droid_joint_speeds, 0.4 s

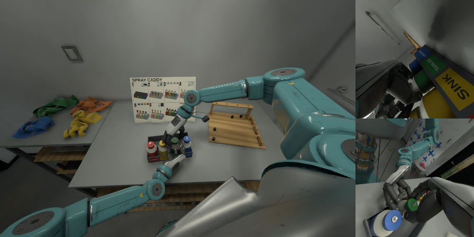R joints 87 59 -105 103 116 -48 -64, 406 -212 135, 0 0 -100, -3 100 0, 43, tips 15 18 124, 24 76 125, 7 76 125. L joints 54 -1 -112 78 -67 -39 39, 405 -213 100, 91 -41 -7, 41 91 -2, 18, tips 10 -24 124, 14 -69 125, 7 -45 63. Torso joints 377. Base. Head -32 45. Camera 113 -42 616, 60 -38 -70, -54 -84 0

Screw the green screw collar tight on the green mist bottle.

[0.00, 0.00, -0.01, -0.01, 0.00, 0.00, 0.04, 0.65, 0.003, 0.013, 0.000, -0.001, -0.009, 0.000, -0.003, -0.012, 0.000, 0.00, 0.00, 0.00, 0.00, 0.00, 0.00, 0.00, 0.97, 0.000, -0.002, -0.002, 0.000, 0.003, -0.003, 0.000, 0.000, 0.000, 0.000, 0.000, 0.000, 0.000, 0.00, 0.00]
